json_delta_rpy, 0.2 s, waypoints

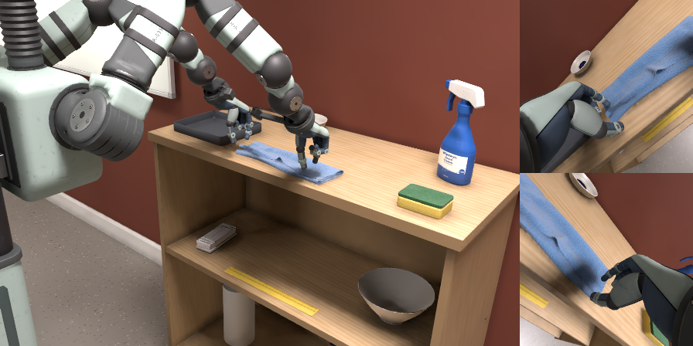R 498 -344 928, 5 1 -100, 100 -6 5, 15, tips 12 20 105, 13 59 105, 5 37 62, -8 34 55. L 504 -126 932, -5 -15 -99, -100 2 5, 22, tips 12 -16 105, 13 -63 105, 6 -37 62, -8 -34 55. Camera -395 -964 1361, 70 60 -39, 65 -76 1

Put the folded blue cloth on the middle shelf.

{"right": {"position": {"x": 5.6, "y": -0.4, "z": -0.7}, "rotation": {"roll": 0.0, "pitch": -0.1, "yaw": 0.0}, "grip": 0.22, "thumb": {"thumb_x": 0.0, "thumb_y": -1.7, "thumb_z": 0.0}, "index": {"index_x": -0.1, "index_y": 2.5, "index_z": 0.0}, "middle": {"middle_x": 0.0, "middle_y": 0.4, "middle_z": -0.3}, "ring": {"ring_x": 0.0, "ring_y": 0.0, "ring_z": 0.1}}, "left": {"position": {"x": 7.0, "y": -1.5, "z": -2.5}, "rotation": {"roll": 0.8, "pitch": -0.4, "yaw": -0.5}, "grip": 0.28, "thumb": {"thumb_x": 0.0, "thumb_y": 1.0, "thumb_z": 0.0}, "index": {"index_x": 0.0, "index_y": 0.4, "index_z": 0.0}, "middle": {"middle_x": 0.0, "middle_y": 0.0, "middle_z": 0.1}, "ring": {"ring_x": 0.0, "ring_y": 0.0, "ring_z": -0.7}}}
